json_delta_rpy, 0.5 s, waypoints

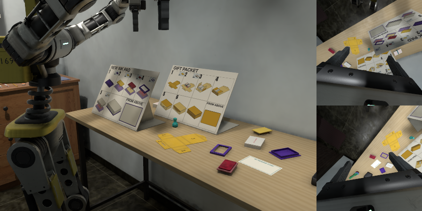R 461 -244 471, 0 0 -100, 0 100 0, 110. L 375 145 465, 1 0 -100, 0 100 0, 110. Base. Camera 393 -1068 461, 6 96 -27, 100 -6 -1

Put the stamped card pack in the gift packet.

{"right": {"position": {"x": 2.3, "y": -0.1, "z": -1.3}, "rotation": {"roll": 0.0, "pitch": 0.2, "yaw": 0.0}}, "left": {"position": {"x": 2.4, "y": 0.1, "z": -1.0}, "rotation": {"roll": 0.0, "pitch": 0.2, "yaw": 0.0}}, "base": {"forward": 66.3, "left": 0.0, "turn_left": 0.0}}
